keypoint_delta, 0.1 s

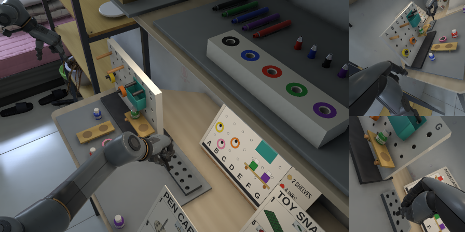R -35 805 573, 29 96 -3, 48 -11 87, 0, tips 18 38 123, 24 51 123, 6 58 125, -13 41 57. L -481 736 1018, 0 100 0, -100 0 7, 71, tips 17 13 122, 29 -105 124, 6 -44 75, -13 -40 66. Camera 921, 0 73 69, 100 0 0

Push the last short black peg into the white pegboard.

R455503513531490501527489503t500514495i500497499m500489495r500501499 L500500500504500500495500500t500500500i500500500m500500499r500500500
